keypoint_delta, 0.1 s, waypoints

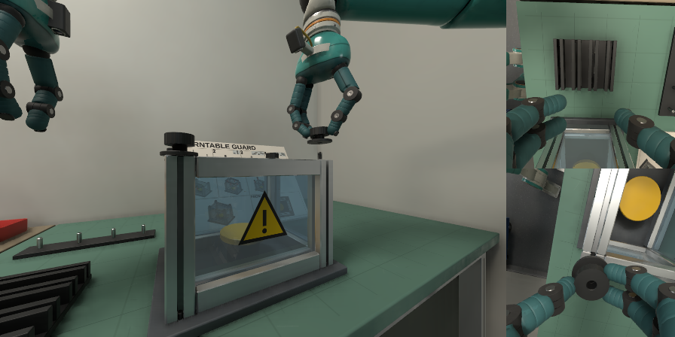R 116 -69 289, 0 100 0, -68 0 74, 23, tips 0 -21 145, 12 20 146, -12 18 146. L -267 -65 191, 0 100 0, -42 0 91, 43, tips 0 31 145, 12 -30 146, -12 -30 146. Base. Head -17 0. Camera 172, 0 0 100, 100 0 0

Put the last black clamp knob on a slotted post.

R502507500489499510508499490t500512496i500490497m500492498 L500500500502500496499500504t500501500i500501500m500501500 B500500500 E501500
